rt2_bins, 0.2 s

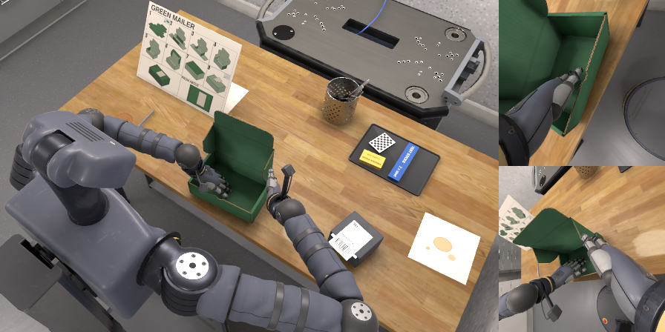R 428 -99 969, -16 93 -33, 78 -9 -62, 30, tips 56 104 75, 27 143 97, 4 153 102, -17 145 97, -40 123 85. L 394 62 786, -36 20 -91, -79 45 41, 30, tips 57 -103 74, 27 -144 97, 4 -153 103, -18 -145 98, -40 -123 85. Base. Camera -102 -491 2063, 45 32 -83, 59 -81 0

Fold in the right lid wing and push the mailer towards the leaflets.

0 128 128 128 128 128 128 177 128 128 128 128 128 128 128 128 128 128 128 128 128 128 128 128 128 128 128 128 128 218 127 128 128 128 128 128 128 128 128 128 128 128 128 128 128 128 128 128
